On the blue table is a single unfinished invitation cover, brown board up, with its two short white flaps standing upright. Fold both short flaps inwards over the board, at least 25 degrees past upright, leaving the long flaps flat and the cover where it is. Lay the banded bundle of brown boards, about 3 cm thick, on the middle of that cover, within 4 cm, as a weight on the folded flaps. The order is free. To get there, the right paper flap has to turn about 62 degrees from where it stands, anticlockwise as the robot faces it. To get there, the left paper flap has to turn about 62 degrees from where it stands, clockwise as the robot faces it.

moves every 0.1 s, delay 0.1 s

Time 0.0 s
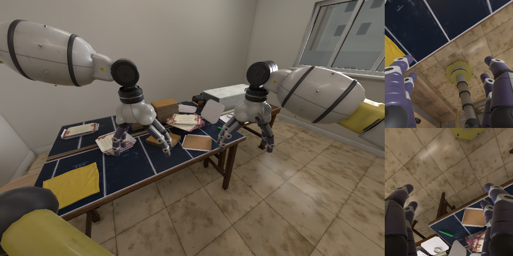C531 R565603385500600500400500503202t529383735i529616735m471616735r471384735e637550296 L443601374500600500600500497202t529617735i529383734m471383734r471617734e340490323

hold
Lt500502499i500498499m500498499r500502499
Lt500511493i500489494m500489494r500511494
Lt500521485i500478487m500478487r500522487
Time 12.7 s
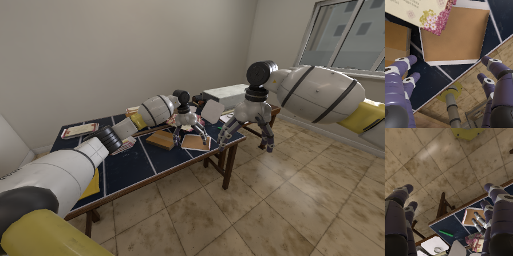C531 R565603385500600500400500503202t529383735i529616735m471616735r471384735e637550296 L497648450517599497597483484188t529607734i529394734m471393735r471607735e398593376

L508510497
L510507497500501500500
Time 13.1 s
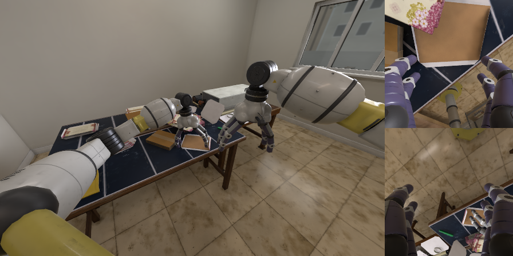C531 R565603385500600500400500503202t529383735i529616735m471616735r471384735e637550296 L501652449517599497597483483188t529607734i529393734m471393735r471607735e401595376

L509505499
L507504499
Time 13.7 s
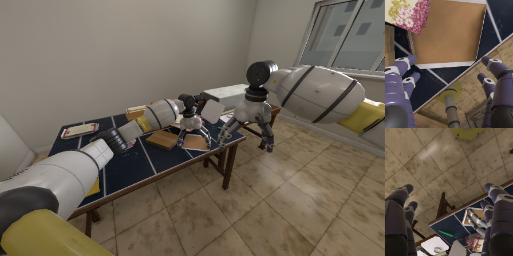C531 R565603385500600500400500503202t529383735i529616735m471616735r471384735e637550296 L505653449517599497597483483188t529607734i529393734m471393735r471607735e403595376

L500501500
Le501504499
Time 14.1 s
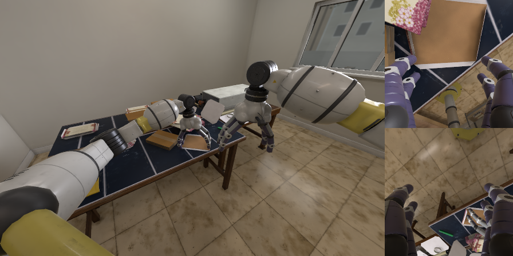C531 R565603385500600500400500503202t529383735i529616735m471616735r471384735e637550296 L505654449517599497597483483188t529607734i529393734m471393735r471607735e404596376

hold
hold
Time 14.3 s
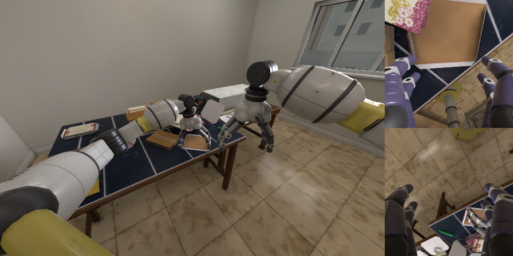C531 R565603385500600500400500503202t529383735i529616735m471616735r471384735e637550296 L505654449517599497597483483188t529607734i529393734m471393735r471607735e404596376

hold
L499499501
L498497501
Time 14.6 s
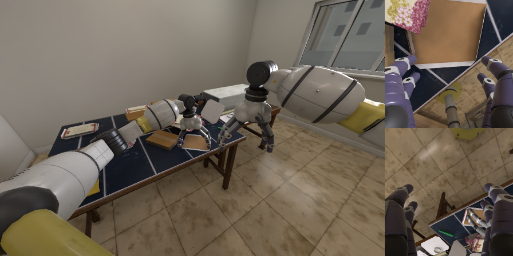C531 R565603385500600500400500503202t529383735i529616735m471616735r471384735e637550296 L505653449517599497597483483188t529607734i529393734m471393735r471607735e404596376

L495495501
L492492501
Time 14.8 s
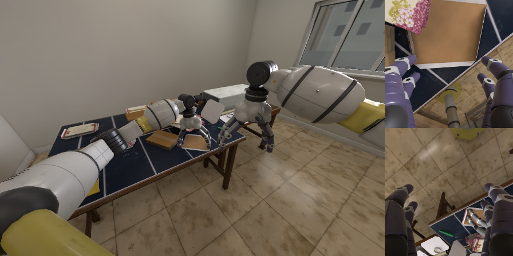C531 R565603385500600500400500503202t529383735i529616735m471616735r471384735e637550296 L504653449517599497597483483188t529607734i529393734m471393735r471607735e403596376

L490486503
L489482503
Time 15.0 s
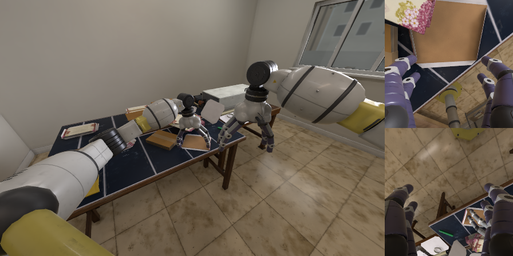C531 R565603385500600500400500503202t529383735i529616735m471616735r471384735e637550296 L502651449517599497597483483188t529607734i529393734m471393735r471607735e401595376

L489484502
L490489501
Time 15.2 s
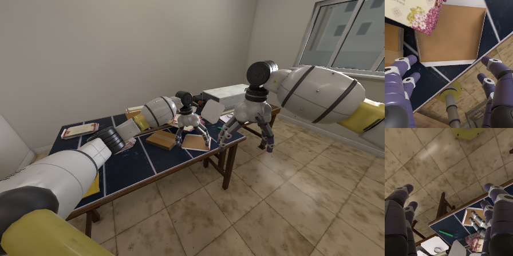C531 R565603385500600500400500503202t529383735i529616735m471616735r471384735e637550296 L500646450517598498597483483188t529607734i529393734m471393735r471607735e399593376

L495495500
hold
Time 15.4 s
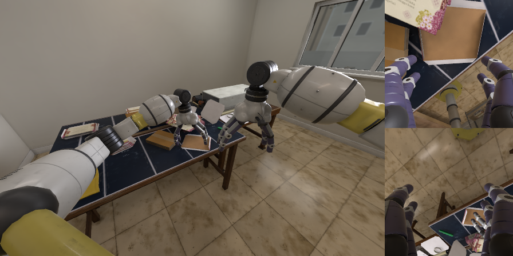C531 R565603385500600500400500503202t529383735i529616735m471616735r471384735e637550296 L498645450517598498597483483188t529607734i529393734m471393735r471607735e399592376

hold
hold
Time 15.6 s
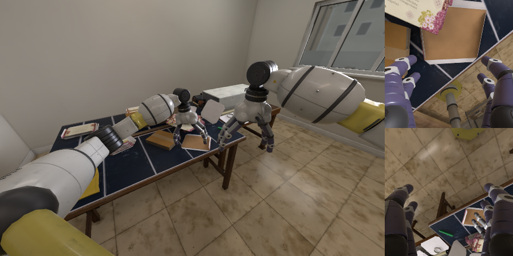C531 R565603385500600500400500503202t529383735i529616735m471616735r471384735e637550296 L498644450517598497597483483188t529607734i529393734m471393735r471607735e399592376

L494500502t500506500i500494500m500494500r500506500
L487500503501501501500t500516496i500482495m500482495r500518495
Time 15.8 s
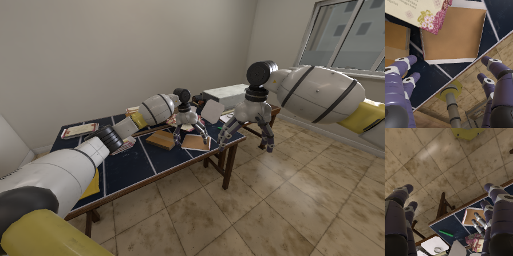C531 R565603385500600500400500503202t529383735i529616735m471616735r471384735e637550296 L498644450517599497597483483188t529607734i529393734m471393735r471607735e398592376

L477500505503503501500t500526488i500472487m500472486r500528486
L469501506504504501500t500530481i500466482m500466481r500534481
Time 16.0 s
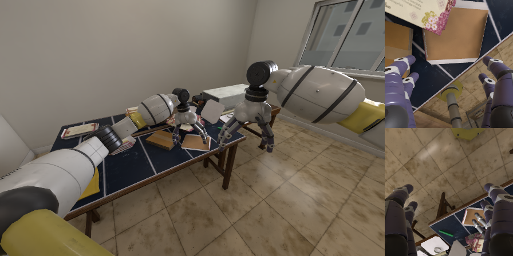C531 R565603385500600500400500503202t529383735i529616735m471616735r471384735e637550296 L494644451516599498597484481202t529618732i529382732m471382732r471618732e395592376

L460502507505504502500t500522484i500475485
L455503508505505502500t500514489
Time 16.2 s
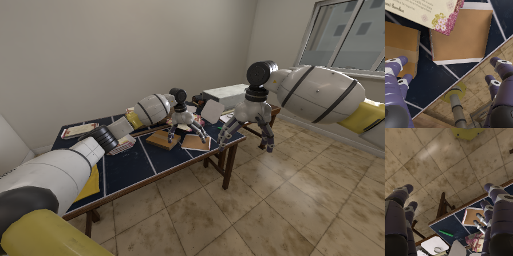C531 R565603385500600500400500503202t529383735i529616735m471616735r471384735e637550296 L487645452515599501596486477202t529638719i529360720m471360720r471640720e388592374

L452503509505505502500t500507495
L451502509505505502500t500502498
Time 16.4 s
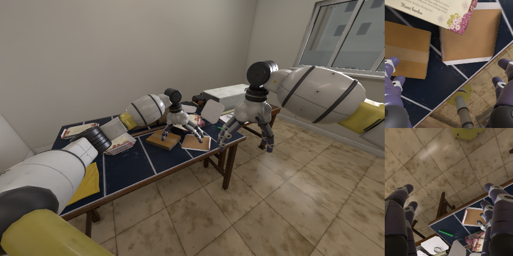C531 R565603385500600500400500503202t529383735i529616735m471616735r471384735e637550296 L476645454513599505596489473202t529646713i529353715m471353716r471647716e379592372

L452501508505505502500t500499499
L453501508505504503500
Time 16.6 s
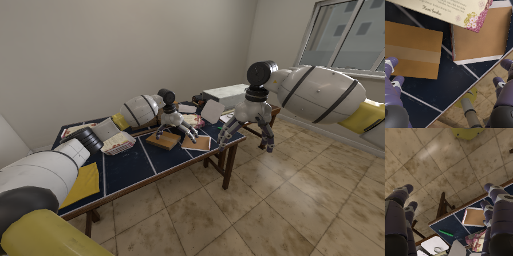C531 R565603385500600500400500503202t529383735i529616735m471616735r471384735e637550296 L466646456512599509594491468202t529648712i529352715m471352715r471648715e370591370

L453501508505504502500
L452501509506504502500
